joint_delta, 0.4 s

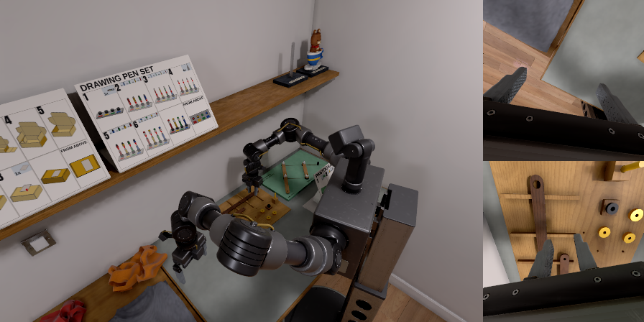R joints 97 24 -113 87 -70 7 67, 568 -214 100, 0 0 -100, -100 7 0, 33. L joints -22 138 21 108 -65 38 136, 446 448 360, 0 0 -100, 0 -100 0, 110. Torso joints 726. Base. Camera 7 826 1201, 42 -69 -59, -87 -49 -4

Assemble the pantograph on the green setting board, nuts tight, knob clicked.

R489352518354484542616500 L510508499491493516491500 T489 B500500500
